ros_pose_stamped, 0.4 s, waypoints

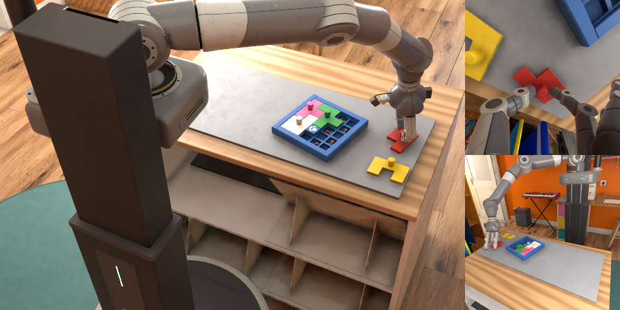R 617 -475 48, 10 -4 -99, 86 50 7, 25, tips 0 -25 176, 30 124 157, 0 23 178, -30 125 157. Camera -698 -673 1170, 63 37 -69, 46 -89 -6
pose: {position: {x: 0.6168, y: -0.4745, z: 0.0475}, orientation: {x: 0.499, y: 0.865, z: 0.008, w: 0.053}}
gripper: {position: 0.0252}
thumb: {thumb_x: 0.0000, thumb_y: -0.0251, thumb_z: 0.1756}
index: {index_x: 0.0303, index_y: 0.1245, index_z: 0.1570}
middle: {middle_x: 0.0000, middle_y: 0.0234, middle_z: 0.1777}
ring: {ring_x: -0.0303, ring_y: 0.1248, ring_z: 0.1565}

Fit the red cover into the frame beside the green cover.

pose: {position: {x: 0.6171, y: -0.4749, z: 0.0477}, orientation: {x: 0.498, y: 0.865, z: 0.008, w: 0.053}}
gripper: {position: 0.0021}
thumb: {thumb_x: 0.0000, thumb_y: -0.0185, thumb_z: 0.1755}
index: {index_x: 0.0303, index_y: 0.1241, index_z: 0.1575}
middle: {middle_x: 0.0000, middle_y: 0.0166, middle_z: 0.1777}
ring: {ring_x: -0.0303, ring_y: 0.1249, ring_z: 0.1565}
